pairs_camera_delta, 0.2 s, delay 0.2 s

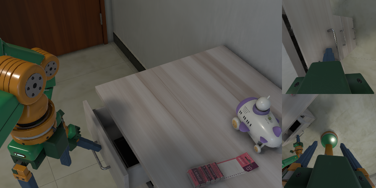R -153 151 529, 0 74 67, -30 64 -70, 80. L -151 185 1040, 69 39 60, -68 65 36, 0. Camera 902, 0 -74 -67

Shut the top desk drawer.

R: position x=+0 y=+0 z=+0 | L: position x=+18 y=-7 z=+7 rotation rx=+0.1 ry=+0.0 rz=-0.2 grip=+1
